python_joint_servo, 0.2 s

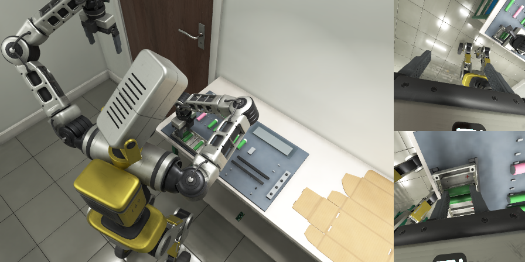R joints 104 13 -117 102 -81 64 10, 385 -13 42, 0 0 -100, 96 -27 0, 41. L joints 163 44 -126 85 -44 115 -145, 343 283 449, 0 0 -100, 0 -100 0, 110. Torso joints 377. Base. Camera -281 -384 1076, 54 25 -80, 44 -90 2
right.servo_j([1.815, 0.220, -2.044, 1.780, -1.409, 1.121, 0.173])
right.gripper.move(0.041)
left.servo_j([2.841, 0.773, -2.192, 1.489, -0.768, 2.009, -2.525])
left.gripper.move(0.110)
torso.move(0.377)
base.move(0.000, 0.000, 0.000)

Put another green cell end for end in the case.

right.servo_j([1.805, 0.219, -2.053, 1.780, -1.419, 1.114, 0.177])
left.servo_j([2.840, 0.772, -2.192, 1.487, -0.768, 2.009, -2.526])
